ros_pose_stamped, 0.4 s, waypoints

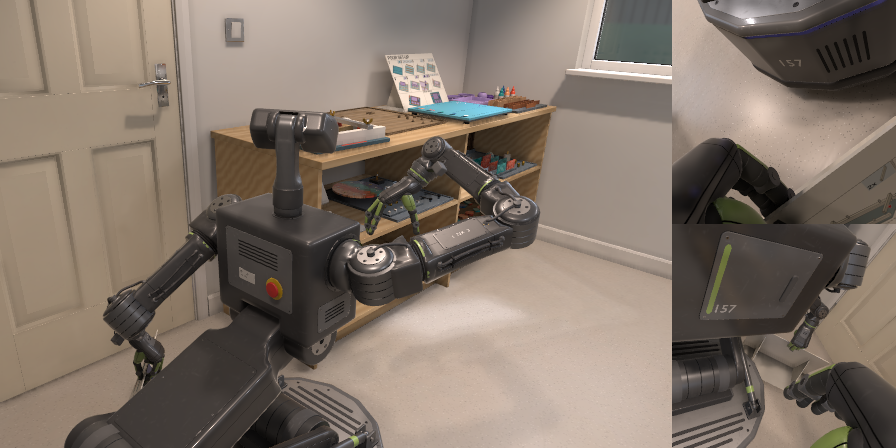R 310 -82 759, -10 -10 -99, -67 74 0, 96, tips 16 -12 123, 21 104 125, 4 106 126, -13 107 122, -28 103 103. L -105 467 260, -23 20 -95, -70 65 31, 0, tips 15 -41 124, 23 -53 125, 6 -53 126, -9 -40 61, -20 -38 54. Base. Camera -729 -736 1254, 72 58 -37, 64 -77 3
right_pose: {position: {x: 0.3104, y: -0.0821, z: 0.7590}, orientation: {x: 0.358, y: -0.931, z: 0.026, w: 0.066}}
right_gripper: {position: 0.0960}
right_thumb: {thumb_x: 0.0155, thumb_y: -0.0120, thumb_z: 0.1226}
right_index: {index_x: 0.0209, index_y: 0.1038, index_z: 0.1248}
right_middle: {middle_x: 0.0040, middle_y: 0.1058, middle_z: 0.1256}
right_ring: {ring_x: -0.0129, ring_y: 0.1066, ring_z: 0.1220}
right_little: {little_x: -0.0276, little_y: 0.1032, little_z: 0.1029}
left_pose: {position: {x: -0.1047, y: 0.4673, z: 0.2605}, orientation: {x: 0.394, y: -0.906, z: -0.141, w: 0.065}}
left_gripper: {position: 0.0000}
left_thumb: {thumb_x: 0.0152, thumb_y: -0.0408, thumb_z: 0.1238}
left_index: {index_x: 0.0228, index_y: -0.0534, index_z: 0.1252}
left_middle: {middle_x: 0.0062, middle_y: -0.0531, middle_z: 0.1256}
left_ring: {ring_x: -0.0094, ring_y: -0.0404, ring_z: 0.0608}
left_little: {little_x: -0.0203, little_y: -0.0382, little_z: 0.0541}
base: {forward: 0.0000, left: 0.0000, turn_left: 0.000}

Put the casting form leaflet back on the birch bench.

right_pose: {position: {x: 0.3104, y: -0.0822, z: 0.7590}, orientation: {x: 0.358, y: -0.931, z: 0.026, w: 0.067}}
right_thumb: {thumb_x: 0.0156, thumb_y: -0.0122, thumb_z: 0.1226}
right_index: {index_x: 0.0209, index_y: 0.1055, index_z: 0.1239}
right_middle: {middle_x: 0.0040, middle_y: 0.1060, middle_z: 0.1256}
right_ring: {ring_x: -0.0129, ring_y: 0.1068, ring_z: 0.1220}
right_little: {little_x: -0.0286, little_y: 0.1048, little_z: 0.1018}
left_pose: {position: {x: -0.1206, y: 0.4987, z: 0.3192}, orientation: {x: 0.394, y: -0.906, z: -0.142, w: 0.065}}
left_gripper: {position: 0.0001}
left_thumb: {thumb_x: 0.0183, thumb_y: -0.0633, thumb_z: 0.1135}
left_index: {index_x: 0.0207, index_y: -0.0421, index_z: 0.1205}
left_middle: {middle_x: 0.0052, middle_y: -0.0418, middle_z: 0.1195}
left_ring: {ring_x: -0.0096, ring_y: -0.0406, ring_z: 0.0608}
left_little: {little_x: -0.0198, little_y: -0.0381, little_z: 0.0539}
base: {forward: -0.0001, left: 0.0001, turn_left: 0.000}
